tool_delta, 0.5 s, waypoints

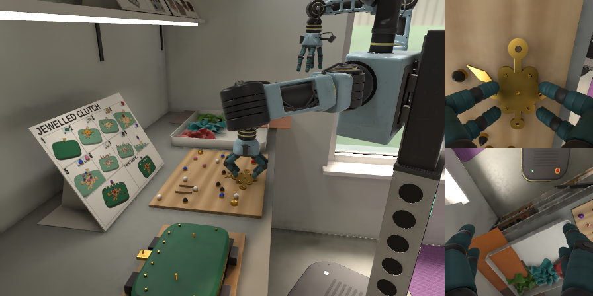R 363 149 1308, 0 100 0, -62 0 -78, 112, tips 19 -66 131, 19 66 131, -19 66 131, -19 -66 131. L 77 453 911, 0 100 0, 98 0 -17, 44, tips 19 30 114, 19 -30 114, -19 -30 114, -19 30 114. Base. Camera 476, 0 36 93, 100 0 0

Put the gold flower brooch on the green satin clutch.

R500500500500500500500 L499497512500500500501t500501500i500500500m500499500 B500500500
